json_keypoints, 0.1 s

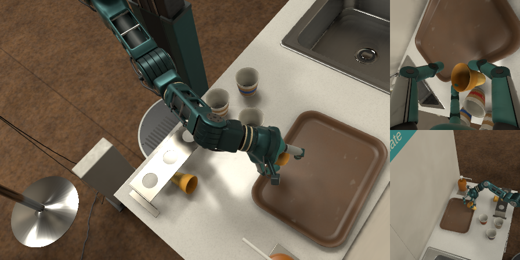R 137 700 1042, -40 31 -86, 29 -85 -44, 56, tips 0 -33 152, 33 19 153, -33 19 153. Camera 467 841 1830, -28 -42 -86, -63 76 -17
{"arm": {"points": [185.7, 663.1, 1145.7, 126.3, 732.2, 1058.8, 148.1, 667.1, 1025.6], "thumb": [0.0, -33.4, 151.6], "index": [32.8, 18.9, 152.5], "middle": [-32.9, 19.0, 152.5]}}

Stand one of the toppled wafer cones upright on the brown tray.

{"arm": {"points": [168.4, 667.8, 1141.4, 106.6, 742.9, 1064.8, 124.5, 696.0, 1029.1], "thumb": [0.0, -33.1, 151.7], "index": [26.7, 15.5, 150.9], "middle": [-26.8, 15.5, 150.9]}}
